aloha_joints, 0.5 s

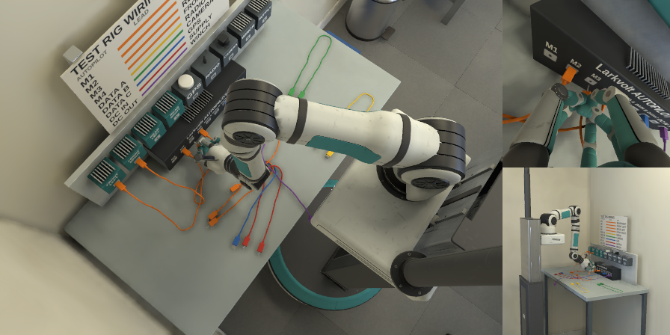R joints -29 72 115 29 -61 112, 560 160 903, 82 -2 -58, -21 -95 -25, 3, tips 0 -9 140, 6 0 138, -7 -3 129, 2 12 140, -12 -8 143. Torso joints 918. Base. Camera 192 420 2126, 16 -24 -96, -79 -61 2
[-0.509, 1.261, 2.004, 0.500, -1.062, 1.958, 0.02, 0.000, -0.009, 0.140, 0.006, 0.000, 0.138, -0.007, -0.003, 0.129, 0.002, 0.012, 0.140, -0.012, -0.008, 0.143, 0.918, 0.000, 0.000, 0.000]

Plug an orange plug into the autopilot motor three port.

[-0.532, 1.280, 1.965, 0.571, -1.067, 1.965, 0.05, 0.000, -0.016, 0.144, 0.015, -0.003, 0.143, 0.008, 0.011, 0.144, -0.009, 0.012, 0.143, -0.013, -0.004, 0.143, 0.918, 0.000, 0.000, 0.000]
